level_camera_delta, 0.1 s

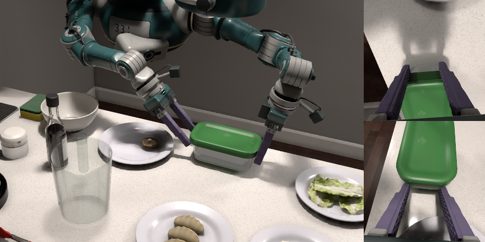R 57 626 982, 67 71 -23, -32 0 -95, 49. L 229 626 919, -18 98 6, -34 0 -94, 49. Camera 673, 3 51 86, 100 -6 0

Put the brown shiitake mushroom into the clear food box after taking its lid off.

R500501499500501500531 L501500501500499499490
